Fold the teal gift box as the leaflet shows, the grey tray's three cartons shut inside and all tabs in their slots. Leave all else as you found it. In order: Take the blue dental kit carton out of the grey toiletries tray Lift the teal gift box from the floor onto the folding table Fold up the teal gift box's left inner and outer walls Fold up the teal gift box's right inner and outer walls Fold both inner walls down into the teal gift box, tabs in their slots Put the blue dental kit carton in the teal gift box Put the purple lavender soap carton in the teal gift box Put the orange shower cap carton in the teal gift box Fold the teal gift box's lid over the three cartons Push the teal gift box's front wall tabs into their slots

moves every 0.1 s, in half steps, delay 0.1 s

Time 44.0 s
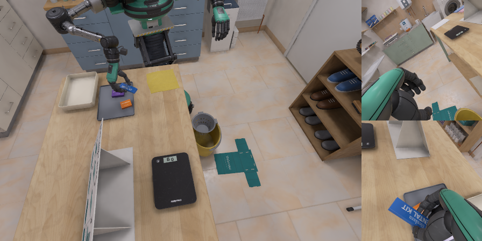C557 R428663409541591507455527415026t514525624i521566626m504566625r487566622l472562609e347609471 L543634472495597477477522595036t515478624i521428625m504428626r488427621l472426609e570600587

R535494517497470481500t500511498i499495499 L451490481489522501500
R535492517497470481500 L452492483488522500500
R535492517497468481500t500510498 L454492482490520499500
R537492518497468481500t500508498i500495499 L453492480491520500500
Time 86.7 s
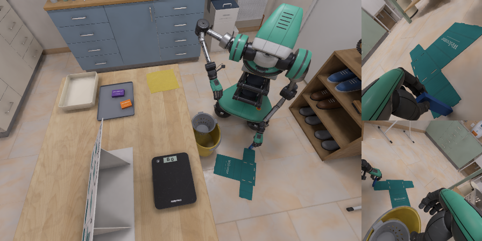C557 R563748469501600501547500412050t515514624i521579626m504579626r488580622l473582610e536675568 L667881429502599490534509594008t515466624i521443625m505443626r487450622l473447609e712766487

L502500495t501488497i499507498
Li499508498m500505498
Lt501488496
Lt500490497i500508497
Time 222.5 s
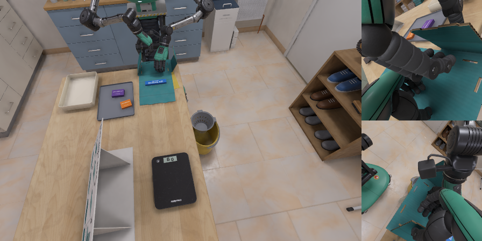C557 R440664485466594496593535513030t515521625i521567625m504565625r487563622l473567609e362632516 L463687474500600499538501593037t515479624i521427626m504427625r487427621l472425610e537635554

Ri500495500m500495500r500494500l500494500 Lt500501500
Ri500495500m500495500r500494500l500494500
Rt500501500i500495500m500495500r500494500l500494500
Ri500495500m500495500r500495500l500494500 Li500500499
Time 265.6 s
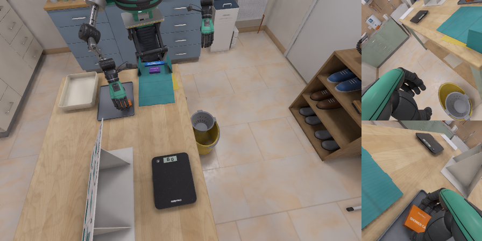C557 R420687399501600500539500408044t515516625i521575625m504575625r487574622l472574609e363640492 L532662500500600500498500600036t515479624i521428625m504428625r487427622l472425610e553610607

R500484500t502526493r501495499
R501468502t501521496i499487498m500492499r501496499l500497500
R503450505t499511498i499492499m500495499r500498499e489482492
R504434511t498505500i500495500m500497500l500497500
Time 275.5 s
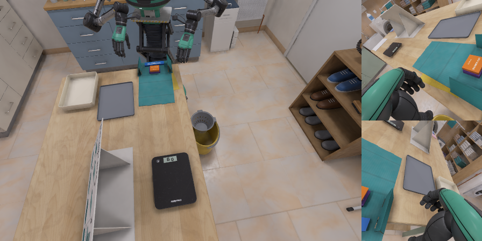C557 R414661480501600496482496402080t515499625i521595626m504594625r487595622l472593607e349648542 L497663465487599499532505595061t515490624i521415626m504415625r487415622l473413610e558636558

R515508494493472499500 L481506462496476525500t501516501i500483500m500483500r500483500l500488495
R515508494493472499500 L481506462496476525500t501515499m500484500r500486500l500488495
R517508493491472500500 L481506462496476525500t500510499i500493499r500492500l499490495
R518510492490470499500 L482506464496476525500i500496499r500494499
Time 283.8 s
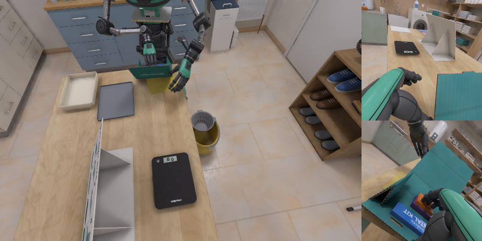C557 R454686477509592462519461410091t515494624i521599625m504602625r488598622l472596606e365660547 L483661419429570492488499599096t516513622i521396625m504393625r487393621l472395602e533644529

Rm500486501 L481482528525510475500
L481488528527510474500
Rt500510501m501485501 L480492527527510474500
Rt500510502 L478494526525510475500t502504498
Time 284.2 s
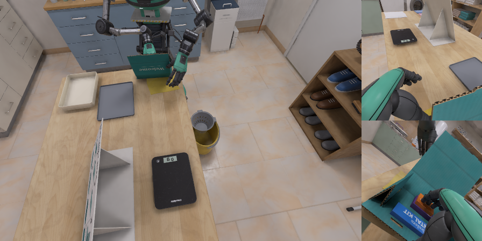C557 R454686477509592462519461410091t515494624i521598625m504601625r488598622l472596606e365660547 L480659426444582510493483598096t517512622i521396625m504393625r487393621l472395602e532638524

Rt500511502m501484501 L473498526525508475500
L471502523525508475500
Rt501512502i500495501m501483501 L468506520525510475500t501504499
L465508519525510475500t500503499
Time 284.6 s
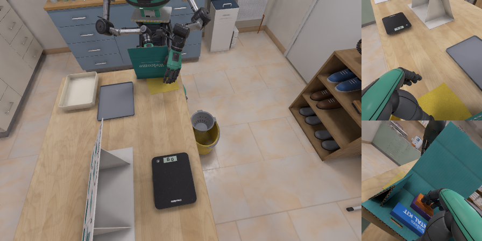C557 R454686477509592462519461410091t515494624i521598625m504601625r488598622l472596606e365660547 L475659432461587528494467594096t517513622i521396625m504393625r487393621l472395602e526633517

Rm501482501 L459510520525510475500
Rt500513502m501482501 L456512520524510473500
Rm501481501 L450512521524510473500t500503499
L447510520523508476500
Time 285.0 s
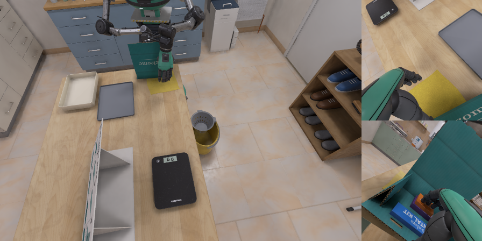C557 R454685477509592462519461410090t515494624i521598625m504601625r488598622l472596606e365660547 L467661437480586547493451587096t516514621i521396625m504393625r487393621l472395602e515627510

Rt500514502i500496501m501480500 L452508517520508478500t500502499
L462506514515506482500
Rt500515502m500479500 L479504507509504491500
Ri500496501 L492504502
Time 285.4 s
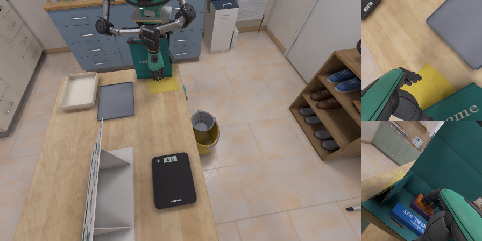C557 R454685477509592462519461410090t515494624i521598626m504600625r488598622l472596606e365660547 L459662441493582557490442581096t515514621i521396625m504393625r487393621l472395602e504623506

hold
Rt500516502m501479500 L499502498
Lt500493502i500503501m500503500r500504500l500502501
Rm501478500 L497500504t500486503i500508501m500509500r500510500l500506503
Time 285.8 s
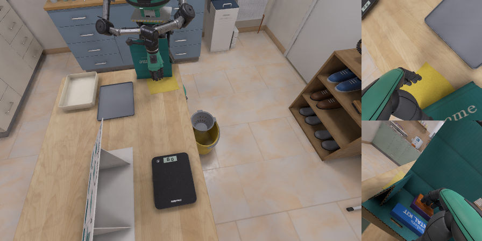C557 R454685477509592462519461410089t515494624i521598626m504600625r488598622l472596606e365660547 L459662441493582557490442581096t515514621i521396625m504394625r487394621l472396602e503623506

L496500509500502500500t500483503i500511500m500512500r500513500l500508504
Rt500517502 L494498515502502499500m500512500r500513500
Ri500497501m500478499 L492496518502502499500t500492501i500504498m500512500r500513500l501505503
L491496521503504501500t500500498i500507499m500512500r500513500l501508503
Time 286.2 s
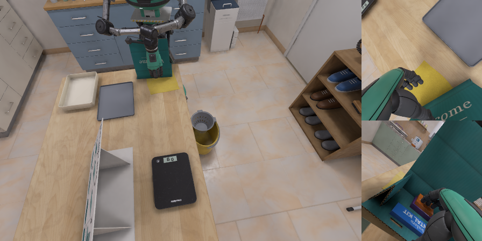C557 R454685477509592462519461410089t515494624i521597626m504599625r488598622l472596606e365660547 L458661444494581558491442581069t515493626i521408625m504409625r487411621l472404606e504624506

Rt500518502 L491498521503504501500t500501498i500512500m500512500r500511500l500512503
Ri500497500m501478499 L491496521503502501500t501497499i500513500m500505500r500505500
L490496519504502500500t501497500i500505500m500505500r500503500l500506500
Ri500498500 L492502518507502501500t501496500i500504500l500504500
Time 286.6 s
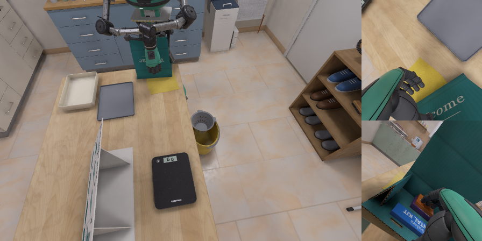C557 R454685477509592462519461410088t515494624i521597626m504598625r488598622l472596606e365660547 L456660449495580560493440580051t514486624i521421625m504420625r487421621l472417609e506626507

Rt500519502i500498500 L493510520510502501500t502501500i500501500m500501500l500504500
L494518519512502500500t502494500i500506500m500502500
R497516499505500502500 L496524518513502499500t503486498i500509499m500505499
R496512502500502500500t500519502i500499500 L497526515512500500500t503483498i500510499m500506499
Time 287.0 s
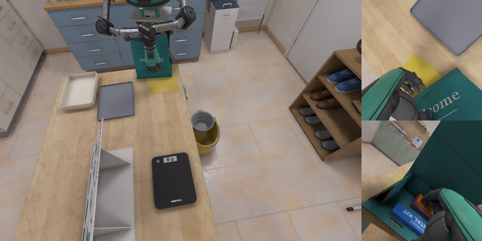C557 R454685477509592461519460410086t515495624i521597625m504597625r488598622l472596606e365660547 L455663454495574567494433574032t515474623i521429625m504425625r487422621l472420609e505627508

R495508503495504498500t500519502 L497526511510500501500t501506501i500496500m500499500
R494502506487506498500m500482500 L498522508508500502500t500515503
R492496507479508495500i500502500m500487500 L500518504507500501500t499520503
R493492508472506495500m499491500 L499514503506500499500t499519502
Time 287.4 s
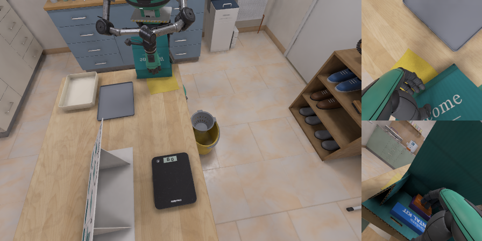C557 R453684479509587451515450415077t516498625i521596625m505585625r488598622l472596606e364662550 L455666455494570571495429570040t516478624i521424625m504423625r487422621l472420609e504628508

R494490510468502495500t499515501m499496501 L499514503506500499500t498515500
R497488511465502494500t499512501m499507501e489506517 L501516502504500500500t498509500
R499488510464500492500t499510500m500515500 L502518499504500500500t499501500
R500488512464500492500t499508500m500515499 L502518499504500500500t499496500
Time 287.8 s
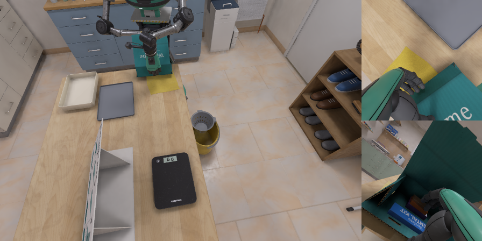C557 R452682481512572431512430429076t515502626i521598625m504588626r488598622l472596606e361664555 L455669455494567574495426567058t515496624i521423625m504423625r487422621l472420609e501628507

R498490513464500492500t499507500 L501516497504500500500t499493500
R496492514462500493500t499505501 L502516499503500501500t500491500
R496496514465500494500t499501500 L502516499503500501500t500490500
R498498513469500494500t499498500 L500516500t500490500e501496497
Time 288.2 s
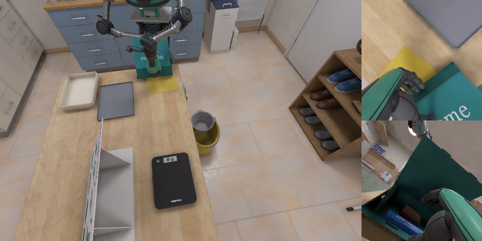C557 R452680484515549414508413452076t514506626i521598625m504598625r488598622l472596606e361665558 L455671455494563577495423563050t514488624i521423625m504423625r487422621l472420609e499627507

R499498510475500496500t500495499 L500514500502500499500t500491500e501492497
R498498505483500498500t500494499 L501514502502500499500t501493500e502496499
R499500503490500499500t500493499 L500512500e502498499
Rt500493499 Lt501493500
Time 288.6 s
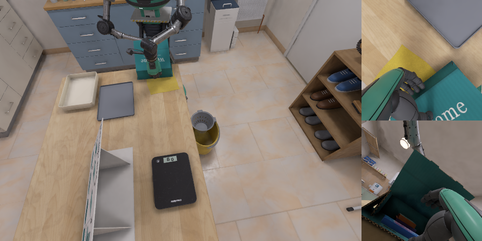C557 R452679485516539409506408461082t514501625i521598625m504598625r488598622l472596606e362665558 L455673455494562578495422562048t514486625i521423625m504423625r487422621l472420609e499626506

Lt502492500
Rt501497500
Lt502491499
Rt501503500i500498500m500497500r500499500l500493503 Lt502491499
R496502509500498500500t500510500i500492500m500491500r500493500 Lt502491499
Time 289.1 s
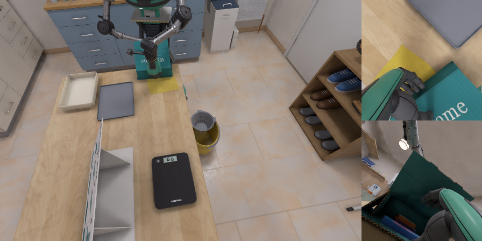C557 R452679485516539409506408462086t515496625i521597626m504597625r488598622l472595607e362665558 L455673455494562578495422562047t515485625i521423625m504423625r487422621l472420609e499625506

R486502517500496500500t500504500i500498500m500499500l500499501 L501506502t502491499
R469502519503494501500t500509500i500495500m500497500r500492500l500499500
R452498517503494501500t500501500i500498500m500497500r500500499l500498500e446478509 L503504501499498498500
R431498511503498501500t500504500i500496500m500495500r500496500e433470512 L504504500499496498500
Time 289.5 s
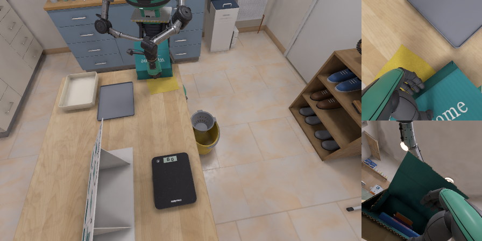C557 R444679489519540410508408461070t515505625i521591626m504590625r488591622l472589609e354663560 L455673455493562578494422562045t516483624i521423625m504423625r487422621l472420609e499626506

R415494503505500502500i500496500m500495500r500497500e426462518 L504506500497494499500
R407490497510502501500t500508500m500498500e421454523 L504506500
R407484492514504501500t501521498i500490500m500495500e424448524 L505504502495496498500
R415476490518506504500t500502500i500499500m500499500e430444522 L505504502490496499500t500493499
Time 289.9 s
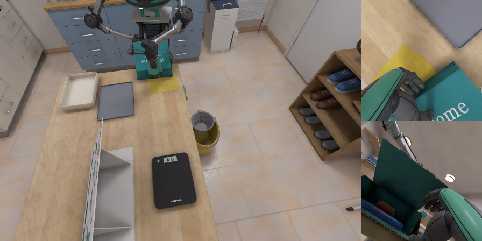C557 R427677489518546413508411454056t515514624i521585626m504587625r488587622l472589609e338653565 L456673455491564577493423563045t516483624i521423625m504423625r487422621l472420609e501627507

R425468489523506505500t500493500l500499501e439442518 L504506503486498499500
R443460488528504505500 L503506505483500498500
R462456489528502505500t500494500l501500500 L502506508477500496500t499493499
R483452489528502505500l500501500 L502504508473500497500
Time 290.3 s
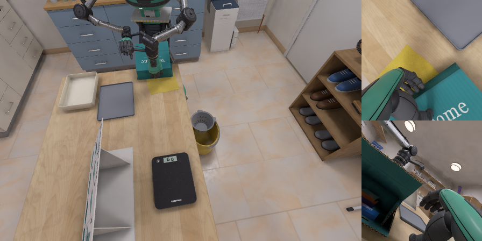C557 R414670487513563423510422438063t515508625i521586626m504586625r488587622l472588609e326641567 L456674456492573568491431572044t516482624i521423625m504423625r487422621l472420609e508630509

R497450490528500505500 L500504509470500496500
R509452491528498505500 L501504511468498495500t498495500
R512456493528496505500 L501504511468500495500t498497500
R514464492523496505500 L501504511471500498500
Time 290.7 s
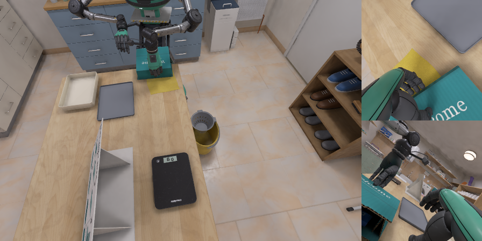C557 R414661485512578438513437424064t515507625i521586626m504586625r488587622l472589609e325636563 L456674457494586550489449586041t516479624i521423625m504423625r487422621l472420609e516634513

R513472495518496504500 L501504511478500498500t498500500
R508484498510498501500 L501504506487500498500t498501500
L501506502495500498500t499503500
R500498500
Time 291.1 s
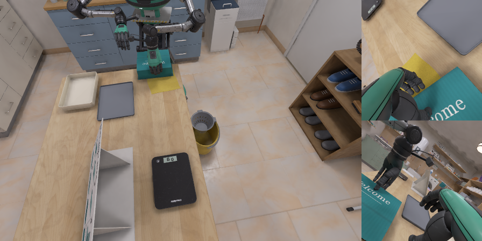C557 R416657485511583445516444419064t515507625i521586626m504586625r488587622l472589609e325634559 L456674457495591541489459590042t514480624i521423625m504423625r487422621l472420609e520635515

R500498500500500500500 Lt499503500
L501504502t500503501
Lt500503501
Lt500503501
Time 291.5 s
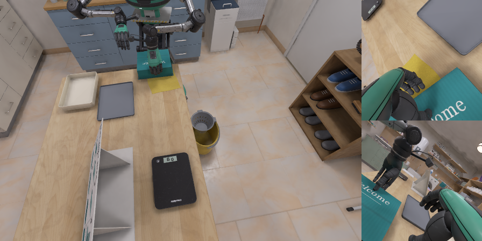C557 R416657485511583445516444419064t515507625i521586626m504586625r488587622l472589609e325634559 L456674458495591541489459590045t514483624i521423625m504423625r487422621l472420609e520635515

hold
Lt501502500
Lt501501500
R509502500
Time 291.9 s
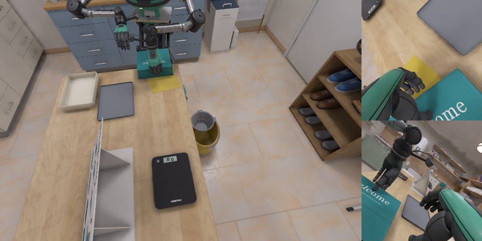C557 R416657485511583445516444419064t515507625i521586626m504586625r488587622l472589609e325634559 L456674458495591541489459590047t514485624i521423625m504423625r487422621l472420609e520635515

R536504499503498501500e526516468 Lt502500500
R565506498505496502500e550530445
R589508499508496502500e572542433
R602508499510494501500e588544431 Lt502499500
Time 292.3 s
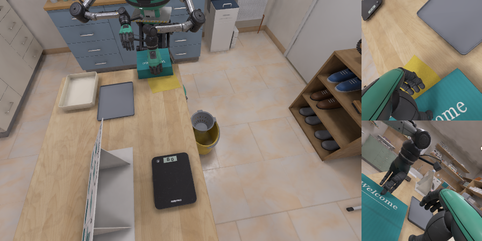C557 R428658485512585448518447417064t515507625i521586626m504586625r488587622l472589609e335640549 L456674458495591541489459590047t514485624i521423625m504423625r487422621l472420609e520635515

R607510500510494501500e595538436
R602514503508494502500e595532448
R590518505508496502500e583524461
R568524508 Lt502498500
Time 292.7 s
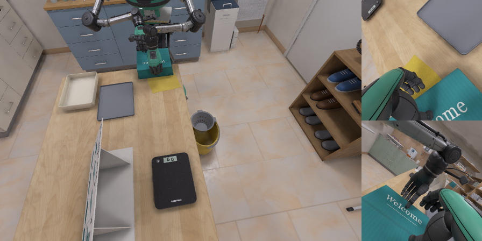C557 R450662485512588455522453414064t515507625i521586626m504586625r488587622l472589609e355647537 L456674458495591541489459590047t515485624i521423625m504423625r487422621l472420609e520635515

R538532511497498499500 L500502500500500500500
R513542511489500497500
R500544504480504493500 L497502499503500501500t501498500
R499544498476506493500 L499500498504500500500t501498500
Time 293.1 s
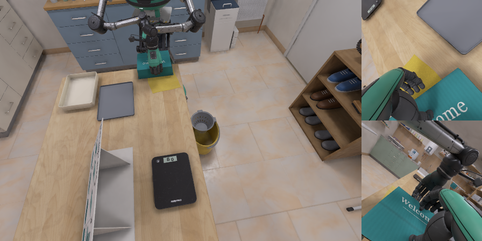C557 R455669487514585448520447418063t514509624i521586626m504586625r488587622l472589609e359652540 L456674458495591542489458590047t515484624i521423625m504423625r487422621l472420609e520635515

R498544488474504494500t501498500 L499500498507500501500
R500538479477504495500e500510512 L500500496508500502500
R500530475481504494500t502496500 L501500493510500501500t501498500
R501520477485504497500t502497500 L500498496510500501500t499500500
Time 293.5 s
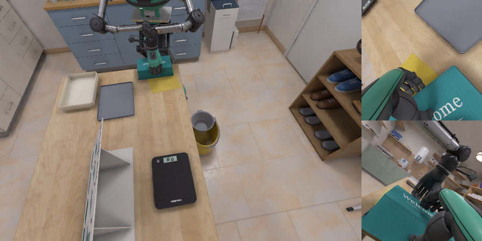C557 R455675483515574434515433428064t514507624i521586626m504586625r488587622l472589609e359654542 L456674457494587548489451587045t516482624i521422625m504422625r487422621l472420609e518635514

R499516482487502498500 L499498498510500501500t499501500
R499512489490500499500 L500498500507500501500
R498508492 Lm500501500
R499504494497502499500 Li500503500
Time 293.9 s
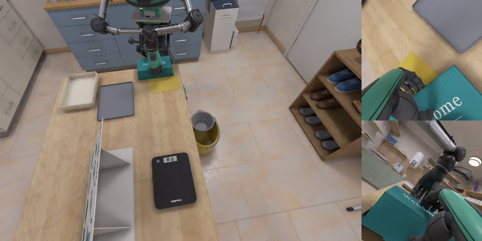C557 R455677482515571431515429431065t515507624i521586626m504586625r488587622l472589609e360655543 L456673457494585552489448585047t516483624i521421625m504421625r487422621l472420609e516634513

Lm500502500
hold
Li500503500
R498500496t501500501 L500502500504500500500m500502500
R498496496 L500502500507500501500i500504500
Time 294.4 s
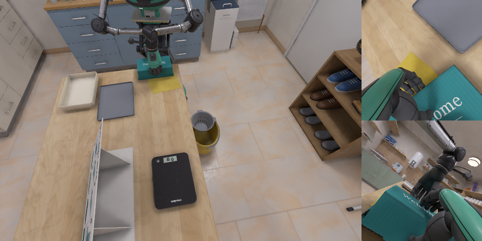C557 R455677482515570430514429431065t515506624i521586626m504586625r488587622l472589609e360655543 L456674457494585552489448585047t516483624i521422625m504422625r487422621l472420609e516634513

R497492495 L500500500m501503500
R498488496 L500500500504500500500
R500486496t501503500 L501500502504500500500
R500486496497500499500t500505500 L501500502505500502500
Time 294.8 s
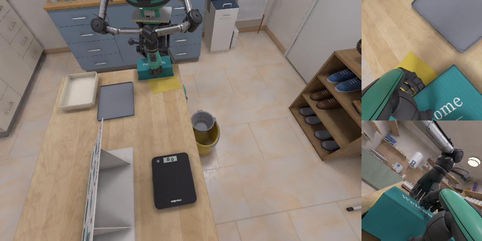C557 R455675482515570431514429431069t516502625i521586626m504586625r488587622l472589609e360655543 L456673457493583555489445583046t516483624i521423625m505423626r487422621l472420609e515633512

R499490494t500508500 Lm500502499
R498492492t500510500
R498494488496502500500t499511500 Li500504500
R498496485t499511500 L500500504m499503499
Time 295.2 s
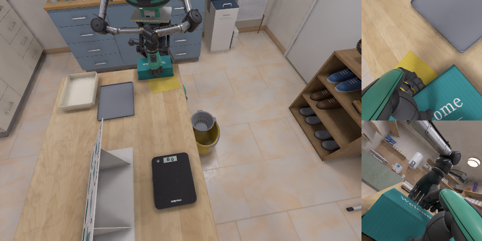C557 R455673481515570430514429431070t516502624i521586626m504586625r488587622l472589609e360655542 L456673457493582556490443582046t516483624i521422626m505422625r487422621l472420609e514633512

R498500483t499512500
R498502483496500497500t499512500 L500502504499500498500
R498504485 L500502504496500497500
R498506488t498511501 L500502504495500498500m500503500
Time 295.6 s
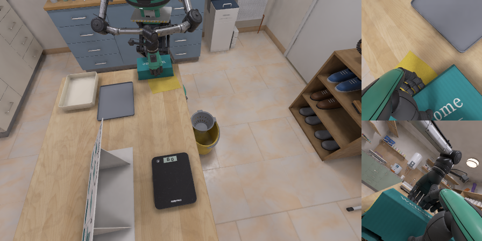C557 R456674479515569429513427433065t516506624i521586626m504586625r488587622l472589609e360655542 L456673457493583555489444582046t516483624i521422626m504422625r487422621l472420609e515633512

R499506489 L499502507495500498500i500505499
R498506492498502501500 L499502507496500500500m500504500
R498504492 L499504507
Li500507500
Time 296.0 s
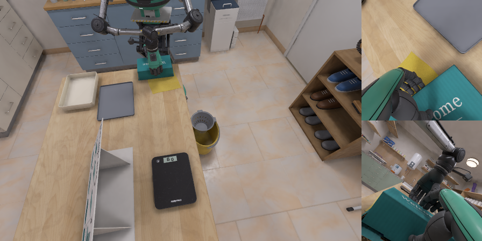C557 R456675478515569429513428432063t515508625i521586626m504586625r488587622l472589609e361655542 L456673457493586551489448585047t516483624i521421625m504421625r487422621l472420609e516634513

hold
Rt499508500 Lm501505499
L498502505502502499500i500508499m501506499
R496504493t499507500e497494495 L499504507497502499500
R496508493 L498504508495500498500
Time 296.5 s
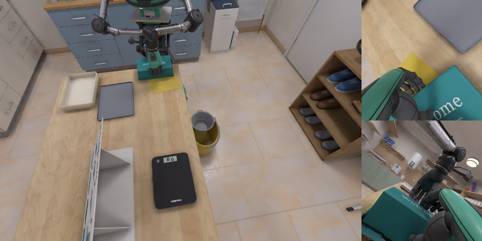C557 R456676478515569429513428432063t515508625i521586626m504586625r488587622l472589609e361655542 L456673457494586550489449586046t516483624i522422626m504422625r487422621l472420609e517634513

R494512494 L497506511493500499500i499507499
R495512496t499507499 L497504511493500499500i499507499
R495514496 L499504510493500499500
R495514496t499503500 L498506508495500498500m500505500
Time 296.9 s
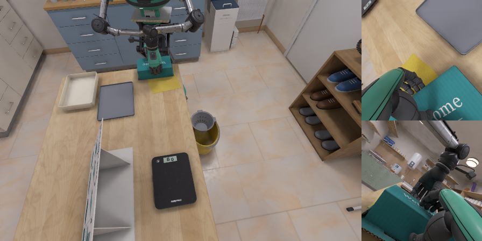C557 R456678479515569429513427432059t515512624i521587626m504586625r488587622l472589609e361655542 L456674457494590544489456589046t516483624i521423625m504423625r487422621l472420609e519635515

R495512496t499501500 L499506507497502499500
R496512497t499499501 L498504505499502498500m499505500
R496510500t499499501 Li499508499
R496508500t499498501i500497500 L500502504500500500500t499500500m500505499
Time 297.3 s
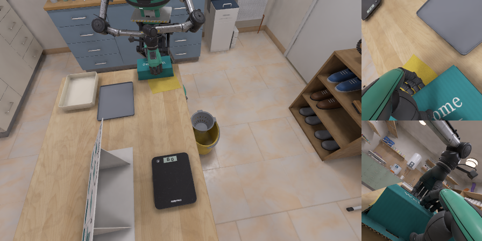C557 R455679479515568428513427433063t514511624i521589625m504589625r488587622l472589609e361656543 L456674457495591542489458590046t515484624i521423625m504423626r487422621l472420609e519635515

R496506502m500497500 Lm500504499
R496506502t500498500 Li500506499
R496506505t500498500i500498500m500498501l500501500
R496506505t501503499i500497500m500498500r500496500l500496500 L500500500m500502499
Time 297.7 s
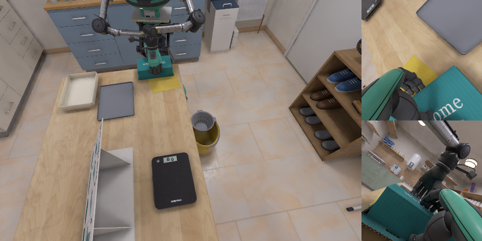C557 R455679480515568428513426434065t514508625i521589625m504589625r488587622l472589609e361656544 L456674458495591542489458590045t515485624i521425625m504425625r487422621l472420609e519636515

R497506506t501506499i500495500l500496500 Lt499497500i500504499m501501499
R497504506t501507500l500497500 L499500498i500503500
R497504506i500494500m500496500r500499500l500500499 Lt500497500i500501500m500497501
Rt500504500l499502498 Li501500500
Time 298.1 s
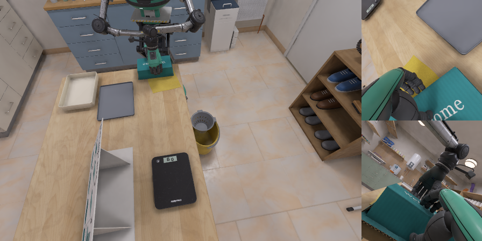C557 R455679481515568428513426434062t515512624i521589625m504589625r488586622l473581611e360656544 L456674457495591542489457590043t514485625i521427625m504426625r487422621l472420609e519635515

R497504504t500502500i500495500 Li501499500
Rt499500500i500496500m500497500 Li501498500m500499500
Rt499498500i500497500r500500499 Lt501497500i500497501m500499500
R498504501t500498500m500498500 Li500497501
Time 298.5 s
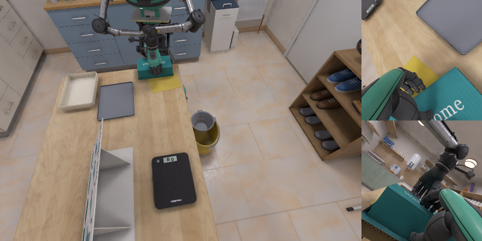C557 R455679482515568428513426434062t514512624i521589625m504589625r488586621l472584609e360656544 L456674457495591542489458590046t515484625i521424626m504423625r487422621l472420609e519635515

R499502498t501498500i500498500 Lt501497499
R499500494t501495500m500497500r500501501l500504500 L500498496t501497499
R500498488t500496500i499497501m500496500r500501501 L501496490e502490495
R502496483 L503494485
R501492481i499497501m499497500 L505492479t500501501
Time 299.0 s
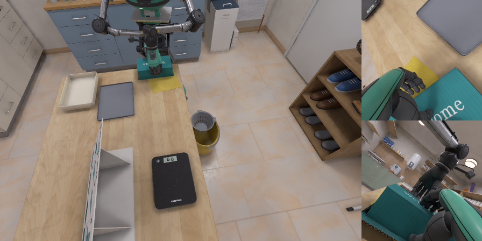C557 R455679480515568428513427433065t515508625i521587625m504588625r488587622l472588609e361656543 L456674456495591542489458590043t515482624i521423626m504423625r487422621l472420609e519634514

R498484485i500498500l500501500 L504484477t500502501
R492474493e490486490 L508474482
R478462501i500501500m500501500 L521464493
R460452506 L540456506
